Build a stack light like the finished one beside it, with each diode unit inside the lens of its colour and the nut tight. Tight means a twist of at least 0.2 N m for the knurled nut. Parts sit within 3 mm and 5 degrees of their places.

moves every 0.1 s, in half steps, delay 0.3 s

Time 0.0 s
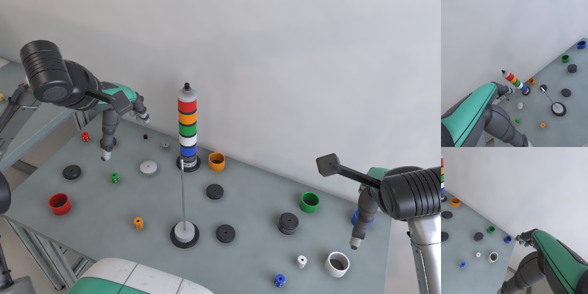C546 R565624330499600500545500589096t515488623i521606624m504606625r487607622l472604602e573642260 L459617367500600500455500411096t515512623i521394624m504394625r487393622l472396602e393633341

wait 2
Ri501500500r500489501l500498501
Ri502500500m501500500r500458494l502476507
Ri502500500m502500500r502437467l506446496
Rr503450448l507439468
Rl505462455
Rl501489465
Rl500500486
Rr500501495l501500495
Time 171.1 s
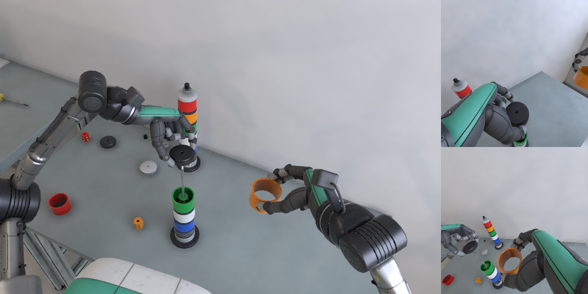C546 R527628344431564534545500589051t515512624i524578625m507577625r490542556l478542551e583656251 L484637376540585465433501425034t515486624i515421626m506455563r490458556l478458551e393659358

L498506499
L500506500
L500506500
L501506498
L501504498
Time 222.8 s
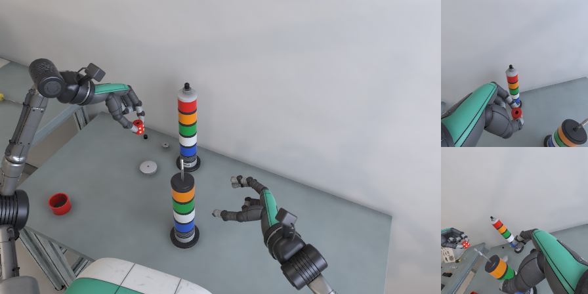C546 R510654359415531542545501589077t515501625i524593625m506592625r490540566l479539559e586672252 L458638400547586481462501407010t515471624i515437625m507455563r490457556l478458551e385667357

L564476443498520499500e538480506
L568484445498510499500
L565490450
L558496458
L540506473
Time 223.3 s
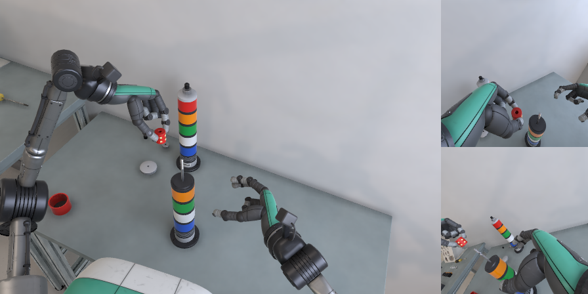C546 R510654359415531542545501589077t515501625i524593625m506592625r490540566l479539559e586672252 L474631384541586470441500419010t515471624i515437625m507455563r490457556l478458551e397661360

L524518484
L509522493
L501520498
L498512499
hold
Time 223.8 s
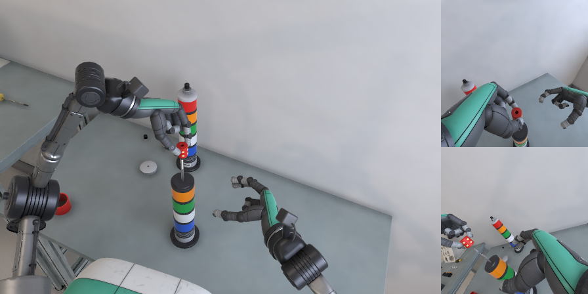C546 R511654359415531542545501589077t515501625i524593625m506592625r490540566l479539559e586672252 L485632376541586470440500420010t515471624i515437625m507455563r490457556l478458551e403661361

hold
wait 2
L498500496
L498502496
L497506498
L498508499
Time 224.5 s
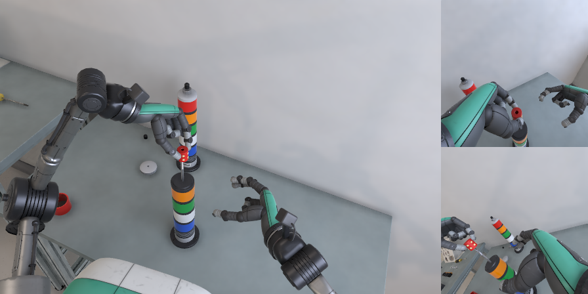C546 R510654359415531542545501589077t515501625i524593625m506592625r490540566l479539559e586672252 L485635376541586469440500420010t515471624i515437625m507455563r490457556l478458551e402663361

L498508499
L500508500
L500508500
hold
hold
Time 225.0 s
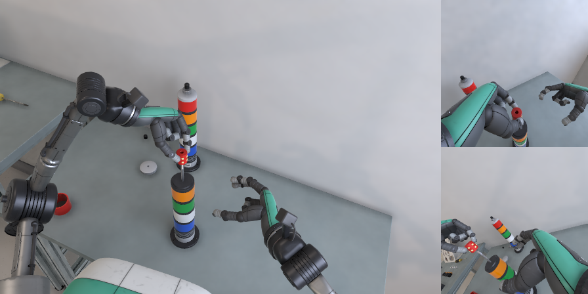C546 R510654359415531542545501589077t515501625i524593625m506592625r490540566l479539559e586672252 L484636375541586469440500420010t515471624i515437625m507455563r490457556l478458551e401664361

hold
Re502514508 L499504497e508512507
L498510499
L501522503
L499518497
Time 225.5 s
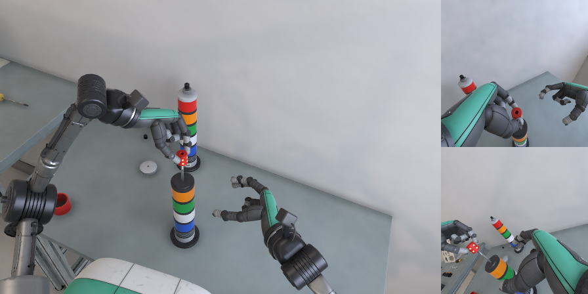C546 R510654359415531542545501589077t515501625i524593625m506592625r490540566l479539559e586672252 L484637375541586469440500420010t515471624i515437625m507455563r490457556l478458551e400665361

L498534496
L500542500
L501542503
L500534500
L498526499
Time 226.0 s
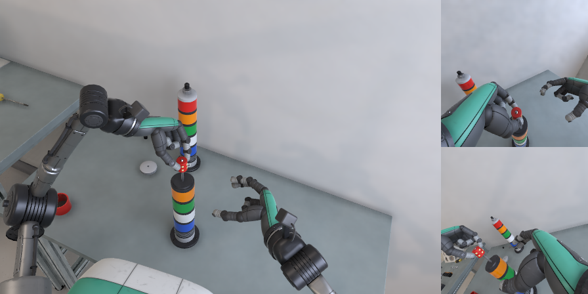C546 R510654359415531542545501589077t515501625i524593625m506592625r490540566l479539559e586673253 L484644375541586470440500420010t515470624i515436625m507455563r490457556l478458551e399670362

L501520498
L500514500
L500510500
hold
hold
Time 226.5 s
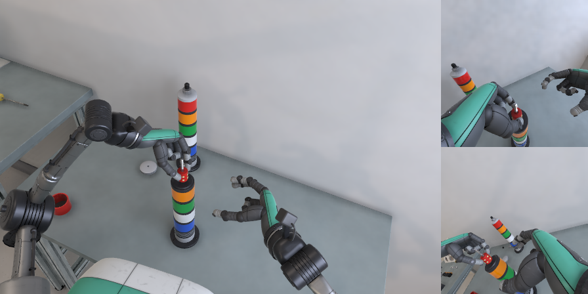C546 R510654359415531542545501589077t515501625i524593625m506592625r490540566l479539559e586673253 L484652375541586469440500420010t515471624i515437625m507455563r490457556l478458551e395676362

hold
Lt500496499i500504499
Lt500499500i500500501
Lt500501500i500499500
Lt500502500i500499500
Lt500502500i500498499
Lt500503500i500497500
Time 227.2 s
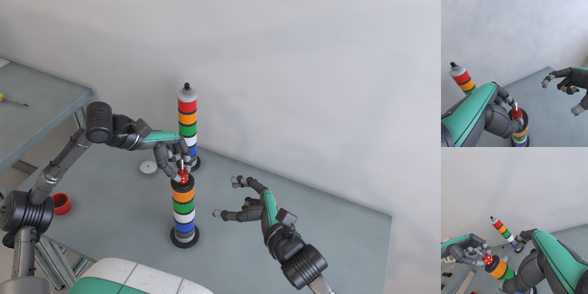C546 R510654359415531542545501589077t515501625i524593625m506592625r490540566l479539559e586673253 L484653375541586469440500420011t515471624i515436625m507455563r490457556l478458551e395676362

Lt500508500i500491500m500500502r500502504l500501503
Lt500509500i500491500m500500506r500501504
Lr500502507l501502506
Li500497500m499500506r500500504
Lm499501505r500500503l500500503
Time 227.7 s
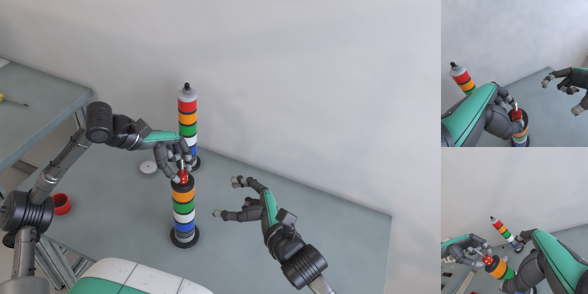C546 R510654359415531542545501589077t515501625i524593625m506592625r490540566l479539559e586673253 L484653375541586469440500420018t515476624i515431625m507455564r490458556l478459551e395676362

Lm500501504r500500502l500500502
Lm500500503r500500502
hold
Lm500500501r500500501l501500501
Lr500501501
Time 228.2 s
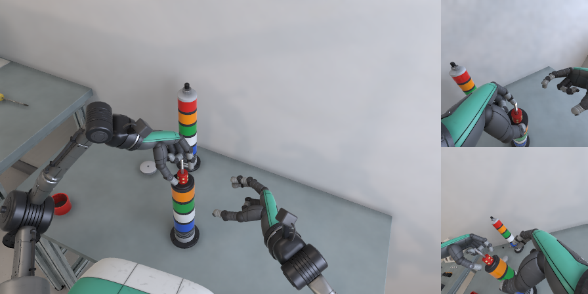C546 R510654359415531542545501589077t515501625i524593625m506592625r490540566l479539559e586673253 L484653375541586469440500420027t515483624i515424625m506456572r490459563l478460557e395676362

hold
L492498505r500501501
L481498512
L466498522
L450498529
L438502530
L425512527500496500500e443512475
L417522522500494500500
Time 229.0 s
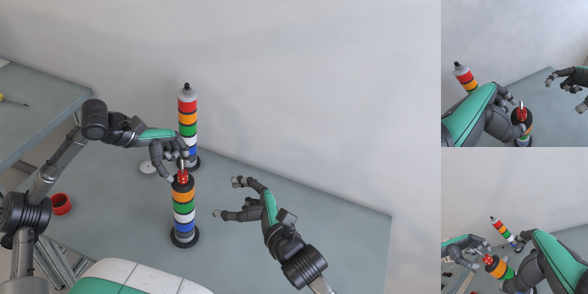C546 R510654359415531542545501589077t515501625i524593625m506592625r490540566l479539559e586673253 L481653378541586469440500420028t515483624i515424625m506456574r490460566l479461559e393677361

L411524517500492500500
L410528514500492500500t500505500i500494500
L412530515502494501500t500511500i500488500
L410532514502494501500t500514500i500485500
L408532510500494500500t500511500i500490500
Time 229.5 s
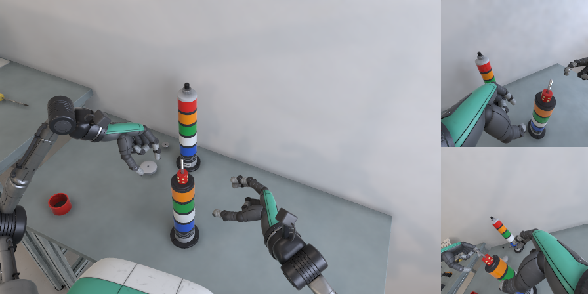C546 R510654359415531542545501589077t515501625i524593625m506592625r490540566l479539559e586673253 L461657385543586471444500417028t515483624i515424625m506456574r490460566l479461559e378681355

L406532509499492502500
L408532510499492502500
L408534510500494500500e441452400
L408536510500494500500
L408538513500492500500
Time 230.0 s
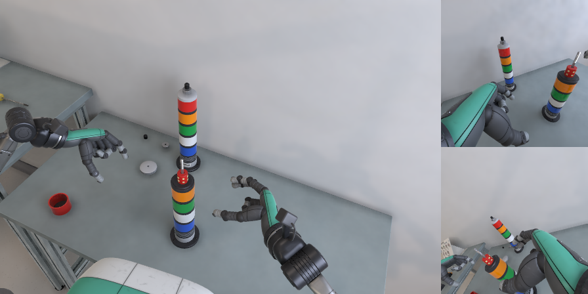C546 R510654359415531542545501589077t515501625i524593625m506592625r490540566l479539559e586673253 L437665389544586474449501414050t515498624i515409625m506456574r490460566l479461559e358681337

R500498500 L416542512500494500500
L420550513500496500500
L425554513
L427558512
L426560511
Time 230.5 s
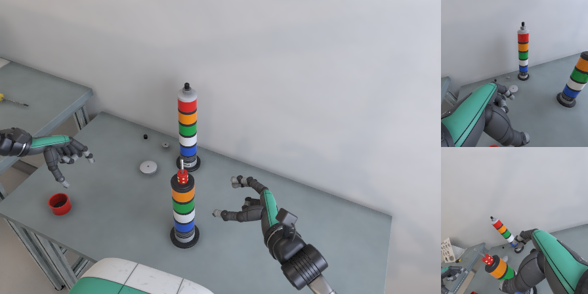C546 R510654359415531542545501589077t515501625i524593625m506592625r490540566l479539559e586674253 L414675393546586477454501411051t515499624i515408625m506456574r490460566l479461559e347670314

L434562509
L452560506
L473554502
L486550501
L496542500
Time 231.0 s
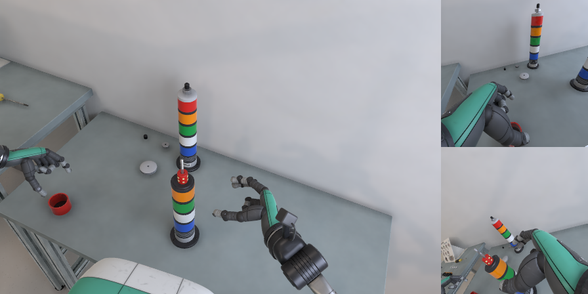C546 R510654359415531542545501589077t515501625i524593625m506592625r490540566l479539559e586674253 L395691397546586477455501411051t515499624i515408625m506456574r490460566l479461559e345669307

L500532500
L501520498
hold
L500502500
hold
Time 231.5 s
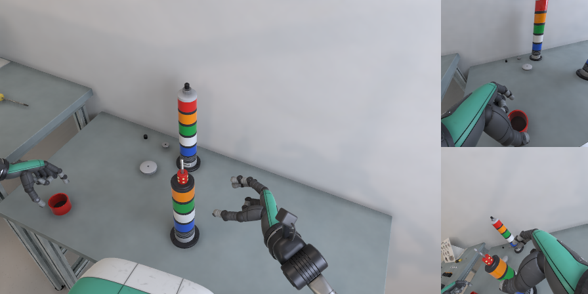C546 R510654359415531542545501589077t515501625i524593625m506592625r490540566l479539559e586674253 L391703397546586477455501411051t515499624i515408625m506456574r490460566l479461559e344670305

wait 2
L498506499
L498514499
L498522499
L498528499
L498530499
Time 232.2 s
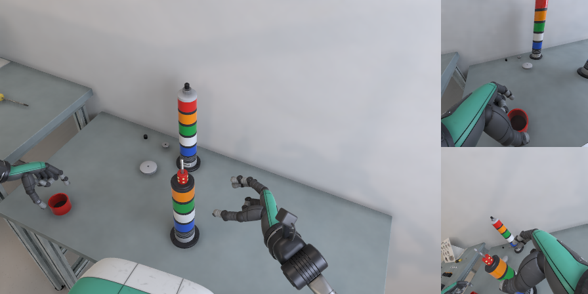C546 R510654359415531542545501589077t515501625i524593625m506592625r490540566l479539559e586674253 L391705397546586477455501411051t515499624i515408625m506456574r490460566l479461559e344670305

L498526499
L500520500
L500516500
L500512500
L500506500
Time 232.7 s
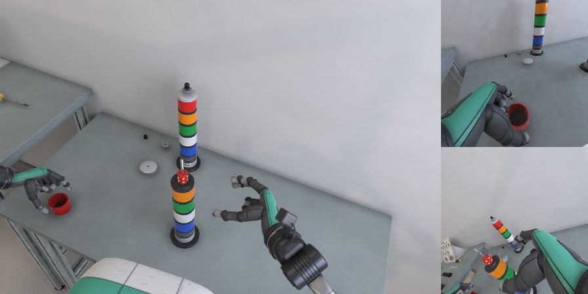C546 R510654359415531542545501589077t515501625i524593625m506592625r490540566l479539559e586674253 L391712397546586477455501411051t515499624i515408625m506456574r490460566l479461559e344670305

L500502500
hold
hold
Lt500495500i500505500
hold
Li500505500
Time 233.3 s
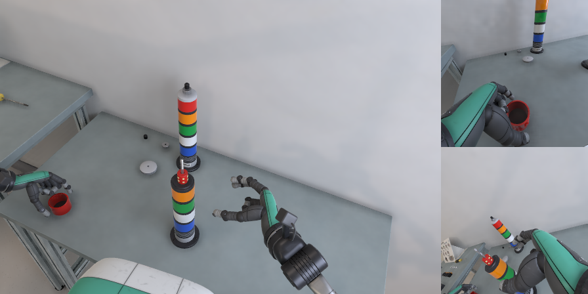C546 R510654359415531542545501589077t515501625i524593625m506592625r490540566l479539559e586674253 L391715397546586477455501411051t515499624i515408625m506456574r490460566l479461559e344670305

Lt500496500i500505500
Lt500496500i500505500
Lt500496500i500505500
Lt500496500i500505500
Lt500496500i500505500
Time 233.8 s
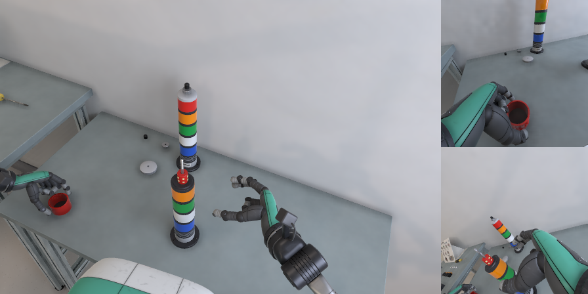C546 R510654359415531542545501589077t515501625i524593625m506592625r490540566l479539559e586674253 L391715397546586477455501411042t515493624i515416625m506456574r490460566l479461559e344670305

Lt500496500i500505500
Lt500499500i500502500
Lt501494500i501506500m500500498r500499498l500500499
Lt501491499i501509499m500500497r500500497l500500497
Lm500500497
Lt500489499i500511498m500500497r500500497l501500497
Lm500500497r500500497
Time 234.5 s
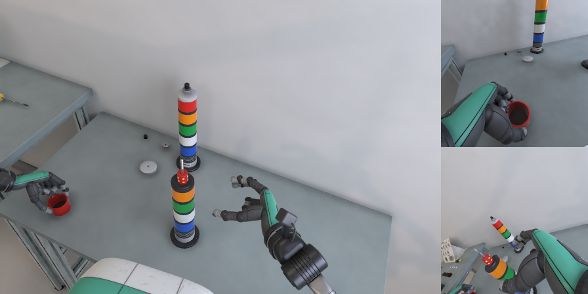C546 R510654359415531542545501589077t515501625i524593625m506592625r490540566l479539559e586674253 L391715397546586477455501411035t515489625i515422626m506456573r490460565l479461559e344670305

Li501510499m500500497l501499498
Lm500500497r500500497l500500498
hold
L499496497m500500497r500499497l500500498
L499492497
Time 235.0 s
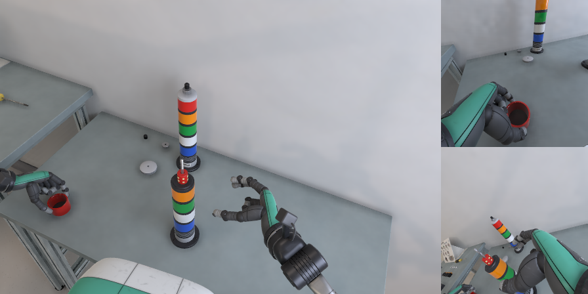C546 R510654359415531542545501589077t515501625i524593625m506592625r490540566l479539559e586674253 L391715397546586477455501411034t515488624i514422625m506456569r490460561l479460555e344670305

L500486500m500500497r500499498l500499498
L500482500
L502480501
L501480498m500499499r500499499l500499499
L501482498
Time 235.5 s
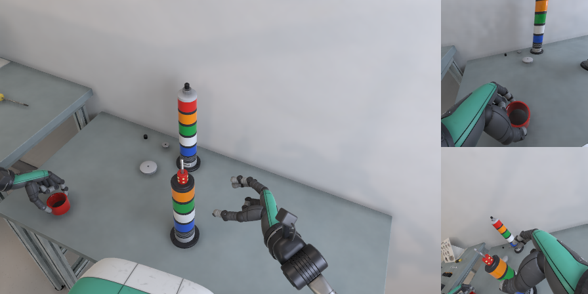C546 R510654359415531542545501589077t515501625i524593625m506592625r490540566l479539559e586674253 L391713397546586477455501411034t515488624i515422625m506456565r490459557l479460552e344670305

L501486498
Lr499499499
L500498500
hold
hold
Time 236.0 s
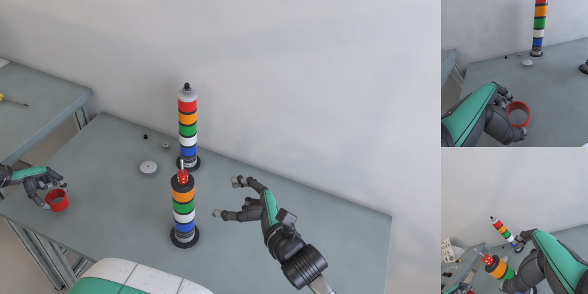C546 R510654359415531542545501589077t515501625i524593625m506592625r490540566l479539559e586674253 L391709397546586477455501411034t515488624i515422625m506455563r490458556l478459551e344670304

L500490500
L500480500
L501464498
L504450498
L514436497
L526428495500502500500
L540428491500504500500
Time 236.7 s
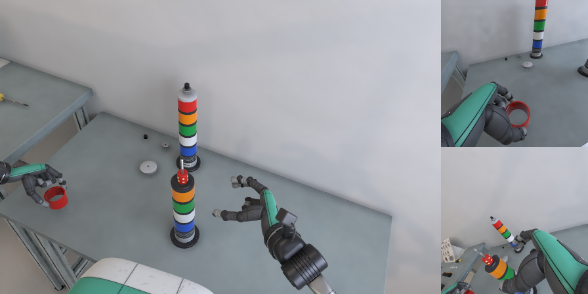C546 R510654359415531542545501589077t515501625i524593625m506592625r490540566l479539559e586674253 L391705397546586477455501411034t515488624i515422625m506455563r489458556l478458551e344669305

L551432489500504500500
L558434488500504500500
L558432488500504500500
L558432488498504499500e508514542
L559434487498504499500
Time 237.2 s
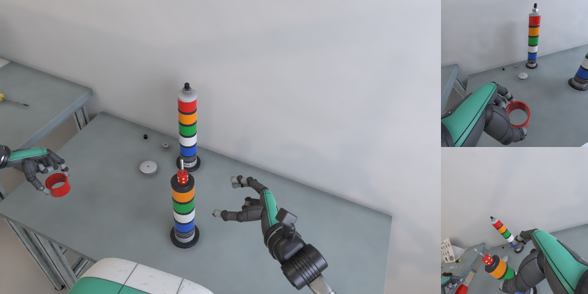C546 R510654359415531542545501589077t515501625i524593625m506592625r490540566l479539559e586674253 L399687395545586477453501412034t515488624i515422625m506455563r489458556l478458551e345668307

L560434485500504500500
L562436486500504500500
L561436488501504498500
L560438489501504498500
L562440490500504500500
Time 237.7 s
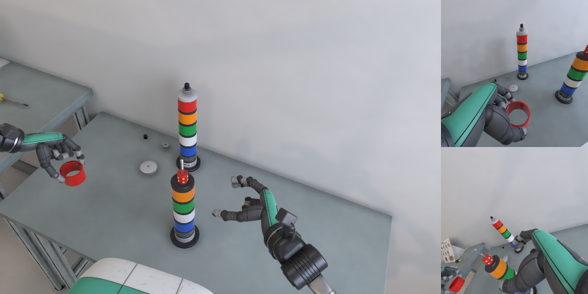C546 R510654359415531542545501589077t515501625i524593625m506592625r490540566l479539559e586673253 L414670391544586475450500413034t515488624i515422625m506455563r489458556l478458551e348672318

L565444492
L570444493500502500500
L572444497
L574446498
L574448498e564460541
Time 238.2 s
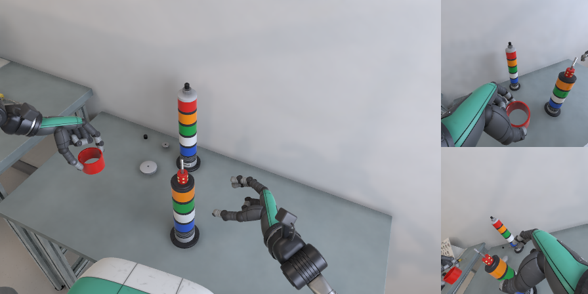C546 R510654359415531542545501589077t515501625i524593625m506592625r490540566l479539559e586673253 L429655389544586474448501415034t515488624i515422625m506455563r489458556l478458551e364681344

L572450497t502490500r500499500e550452525
L572452497
L572450497
L574454493e558456516
L573458488
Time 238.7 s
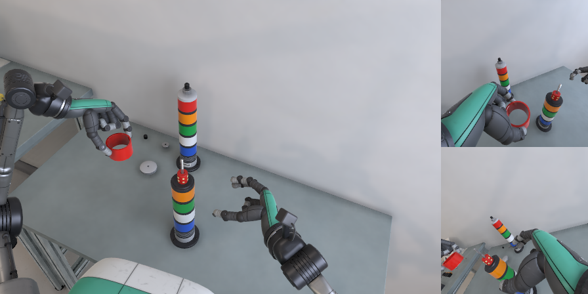C546 R510654359415531542545501589077t515501625i524593625m506592625r490540566l479539559e586674253 L450640387543586473447500415034t515488624i515422625m506455563r489457556l478458551e382673356

L571464482
L573472471
L574484463
L568498461t500490499
L556516466
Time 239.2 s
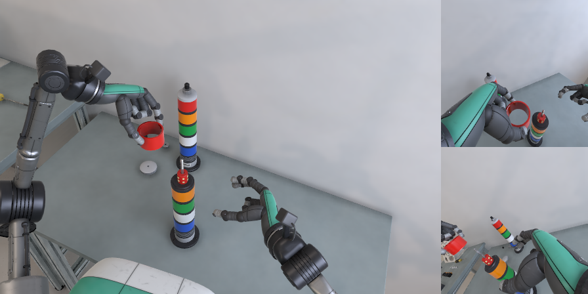C546 R510654359415531542545501589077t515501625i524593625m506592625r490540566l479539559e586674253 L469629385543586473447500415034t516488625i515422625m506455563r490457556l478458551e397661360

L533544480
L512568491e473546507
Re499498497 L501574498
L497564498
L499558502
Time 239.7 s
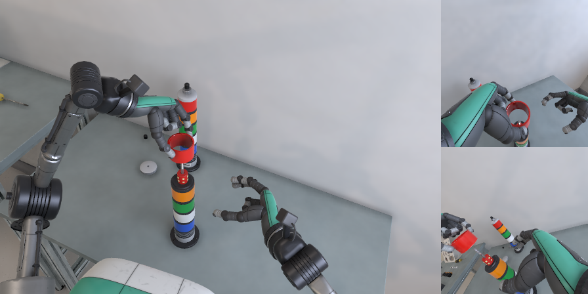C546 R511654359415530542545501589077t515501625i524593625m506592625r490540566l479539559e586674253 L484631376543586474447501415034t516488625i515422625m506455563r490457556l478458551e404661361

L499542502
L498530499
L497520498
hold
L500502500
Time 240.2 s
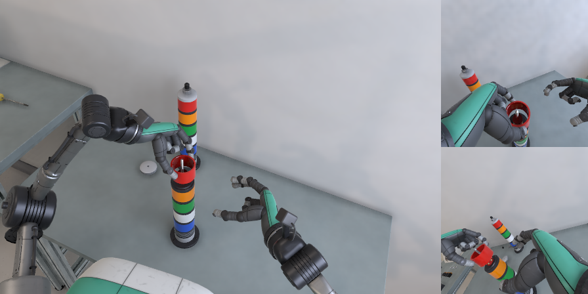C546 R511654359415531542545501589077t515501625i524593625m506592625r490540566l479539559e586674253 L484647376544586474448501415034t516488625i515422625m506455563r490457556l478458551e397673362

hold
hold
L500502500
L500506500
L499508502
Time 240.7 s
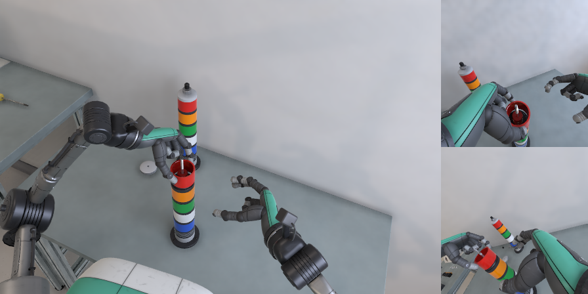C546 R510654359415531542545501589077t515501625i524593625m506592625r490540566l479539559e586674253 L484650376544586474447501415034t516488625i515422625m506455563r490457556l478458551e396675362

L499508502t499490499
L500506500
L500506500
L500504500e492498498
hold
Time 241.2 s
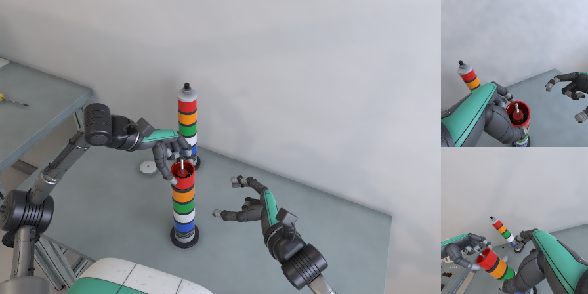C546 R510654359415531542545501589077t515501625i524593625m506592625r490540566l479539559e586674253 L484652376544586474447501415034t515488625i515422625m506455563r490457556l478458551e395676362

L500502500
hold
hold
Lt501492499i501507499
Lt500497500i500502500
Lt500501500i500499500
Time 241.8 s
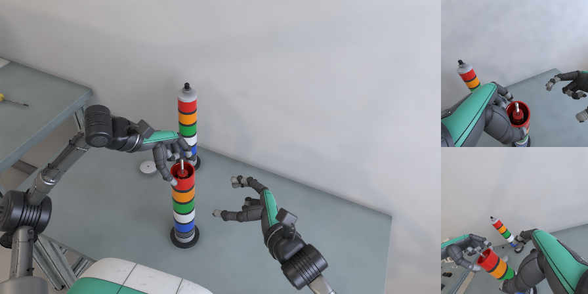C546 R510654359415531542545501589077t515501625i524593625m506592625r490540566l479539559e586674253 L484653376544586474447501415035t515489624i515422625m506455563r490457556l478458551e394676361

Lt500501500i500499500
Lt500502500i500498500
Lt500502500i500498500
Lt500505500i500493500m500500502r500501501l500501501
Lt500509500i500489500m500501506r500501502
Lt500506500i500491500m500500506r500502506l500501504
Lt500502500m500500506r500501504l501501504
Lm500500505r500501507l501501506
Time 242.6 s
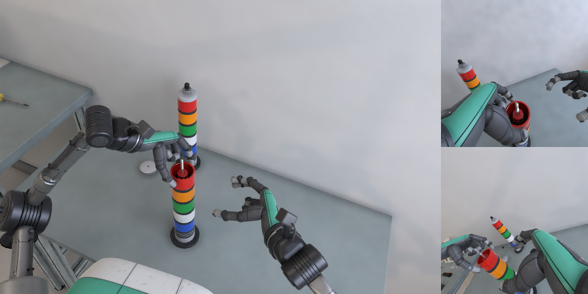C546 R510654359415531542545501589077t515501625i524593625m506592625r490540566l479539559e586674253 L484653376544586474447501415040t515492624i515418626m506455563r490457556l478459551e394676361

Lm500501504
Lr500501503l500501504
Lm500500502r500500502l500500502
hold
L497498501
